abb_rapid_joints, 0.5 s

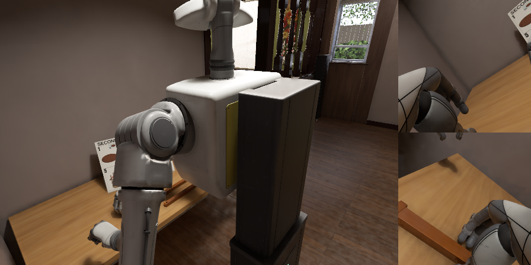R joints 42 6 -55 58 68 -52 -51, 591 84 621, 0 0 -100, 1 100 0, 36, tips 14 25 134, 25 77 136, 6 77 136, -12 78 132. L joints -22 30 -34 104 -74 -45 103, 424 287 703, 56 15 -82, -79 -21 -58, 13, tips 15 -30 134, 17 -72 135, 7 -47 80, -11 -43 71. Torso joints 730. Base. Camera -326 483 1411, 65 -66 -39, -73 -69 -4
T_ROB_R: MoveAbsJ [42.4,6.4,-55.4,58.4,67.7,-51.8,-50.9], vmax, fine, tool0;
T_ROB_R: g_MoveTo 36.0;
T_ROB_R: Set_thumb [14.3,24.9,134.3];
T_ROB_R: Set_index [24.7,77.0,135.6];
T_ROB_R: Set_middle [6.1,77.2,135.7];
T_ROB_R: Set_ring [-11.6,77.7,131.7];
T_ROB_L: MoveAbsJ [-22.2,30.5,-34.4,103.8,-73.9,-44.8,103.2], vmax, fine, tool0;
T_ROB_L: g_MoveTo 13.4;
T_ROB_L: Set_thumb [15.2,-29.7,133.7];
T_ROB_L: Set_index [16.7,-71.7,135.0];
T_ROB_L: Set_middle [7.0,-46.8,79.9];
T_ROB_L: Set_ring [-11.0,-43.5,71.0];
Set_torso [730.0];
Set_base [0.0,0.0,0.0];

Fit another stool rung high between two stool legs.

T_ROB_R: MoveAbsJ [42.3,6.1,-55.5,57.6,67.8,-51.4,-51.5], vmax, fine, tool0;
T_ROB_R: g_MoveTo 26.0;
T_ROB_R: Set_thumb [15.3,30.9,134.3];
T_ROB_R: Set_index [24.7,71.0,135.6];
T_ROB_R: Set_middle [6.1,71.2,135.7];
T_ROB_R: Set_ring [-11.5,71.7,131.7];
T_ROB_L: Set_thumb [15.1,-29.2,133.6];
T_ROB_L: Set_index [16.6,-71.4,135.0];
T_ROB_L: Set_middle [6.7,-47.0,79.8];
T_ROB_L: Set_ring [-11.0,-43.5,70.4];
